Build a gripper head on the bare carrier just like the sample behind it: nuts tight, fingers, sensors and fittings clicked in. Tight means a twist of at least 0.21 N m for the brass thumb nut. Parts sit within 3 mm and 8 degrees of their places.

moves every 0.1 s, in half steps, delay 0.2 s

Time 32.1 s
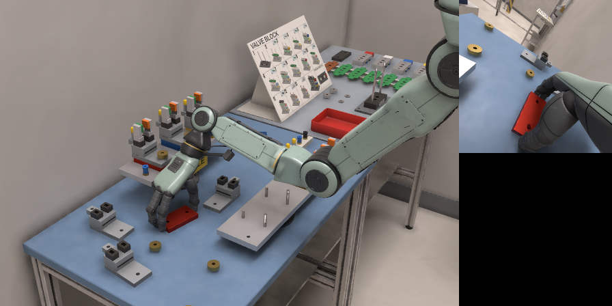C530 R468724550499600500427499432094t519502649i530614650m508615650r487549577e559677529

Rt502543496m500477498r500500497
Rt502542496i498476500m499478498r500501497
Rt502539497i498478501m499479499r500501497
hold
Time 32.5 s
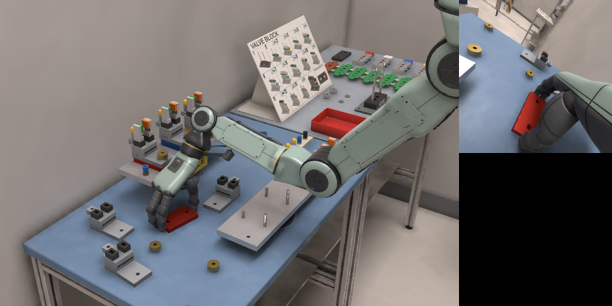C530 R468724551499600500426499432093t520502649i531614650m509614650r487549573e559677529

Rt502536498i499480501m500481499r500501497
R500500500t502535498i499481501m500482499
R500486500501504497500t501534498r500501498
R502468499499508498500m500483499r500501499
R510448497500522500500t501533499i499482501
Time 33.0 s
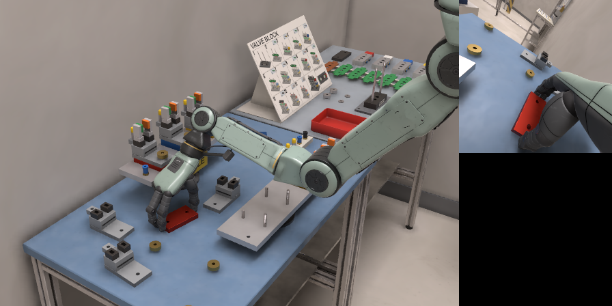C530 R468724550499600500427499432094t520501649i530614650m508614650r487550569e559677529

R521436493500536500500t501532499m500484499
R534438487500540500500t502531499i499483501
R543446482502542499500
R548454480502542499500
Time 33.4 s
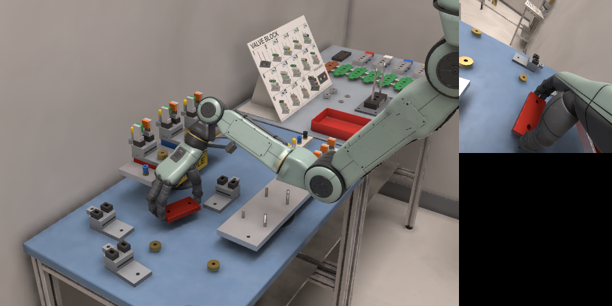C530 R470715550500600499416500445094t519501649i531614650m509614650r486551568e563680526

R556458478499544498500
R566462475499548498500t501530499m499485499
R573466471499550498500t501529499
R582472466499554498500
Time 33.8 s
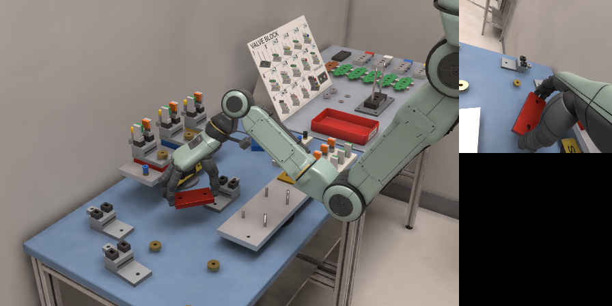C530 R481704546500600500403500475094t520501649i531614650m509614650r486551568e573688518

R590476465501558497500i499484501
R594482464501560497500
R590490465499556498500t501528500i499485501m500487500
R576500469499548498500
